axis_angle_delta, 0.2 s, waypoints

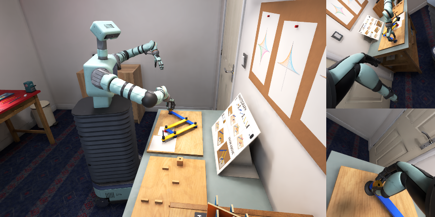R 474 -25 52, 0 0 -100, 76 65 0, 16, tips 13 24 104, 18 52 105, 4 54 105. L 420 370 273, 0 0 -100, -50 87 0, 81, tips 13 10 103, 18 -89 104, 3 -90 105. Base. Camera 344 -1304 734, 5 88 -46, 100 -8 -5

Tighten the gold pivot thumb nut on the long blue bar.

right position: 0.1 -0.1 -0.1; rotation: -0.05 -0.03 -1.00 9.2; gripper: 0.2; thumb: 0.0 1.6 -0.5; index: -0.1 -0.6 -0.2; middle: 0.0 -0.5 -0.2
left position: 0.0 0.0 0.0
base: 0.0 0.0 0.0
